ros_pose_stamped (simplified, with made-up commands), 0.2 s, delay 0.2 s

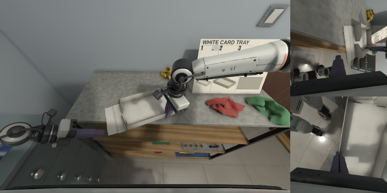R 412 -112 915, 0 1 -100, 94 35 1, 1. L 332 209 879, 27 -72 -65, 22 -61 76, 0. Base. Head 0 49. Camera 148 0 1353, 66 0 -75, 0 -100 0
right_pose: {position: {x: 0.4118, y: -0.1123, z: 0.9148}, orientation: {x: 0.570, y: 0.822, z: 0.004, w: 0.000}}
right_gripper: {position: 0.0010}
left_pose: {position: {x: 0.3324, y: 0.2094, z: 0.8791}, orientation: {x: 0.893, y: 0.160, z: 0.075, w: 0.414}}
left_gripper: {position: 0.0000}
base: {forward: 0.0000, left: 0.0000, turn_left: 0.000}
head: {pan: 0.000, tilt: 0.848}

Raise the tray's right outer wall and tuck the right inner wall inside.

right_pose: {position: {x: 0.4116, y: -0.1123, z: 0.9104}, orientation: {x: 0.570, y: 0.821, z: 0.002, w: 0.000}}
right_gripper: {position: 0.0002}
left_pose: {position: {x: 0.3419, y: 0.1870, z: 0.8727}, orientation: {x: 0.893, y: 0.160, z: 0.075, w: 0.413}}
base: {forward: 0.0001, left: 0.0000, turn_left: 0.000}
head: {pan: 0.003, tilt: 0.847}
